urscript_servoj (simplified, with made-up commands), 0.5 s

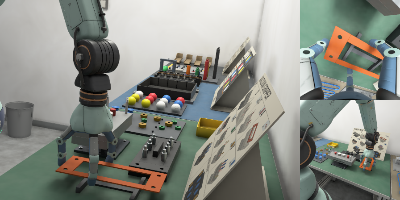R joints 31 36 107 8 31 -27, 392 -250 39, -1 1 -100, 98 -19 -1, 108, tips 0 -64 147, 52 30 147, -54 30 146. Torso joints 275. Base. Camera 529 -1017 401, -2 97 -24, 99 4 10
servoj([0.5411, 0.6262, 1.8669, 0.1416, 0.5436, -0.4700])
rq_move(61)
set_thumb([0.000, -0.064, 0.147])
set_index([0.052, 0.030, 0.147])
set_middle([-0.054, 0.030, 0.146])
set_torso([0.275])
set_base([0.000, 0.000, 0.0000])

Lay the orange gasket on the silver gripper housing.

servoj([0.5414, 0.6224, 1.8672, 0.1410, 0.5462, -0.4702])
rq_move(88)
set_thumb([0.000, -0.062, 0.147])
set_index([0.050, 0.028, 0.147])
set_middle([-0.051, 0.029, 0.147])
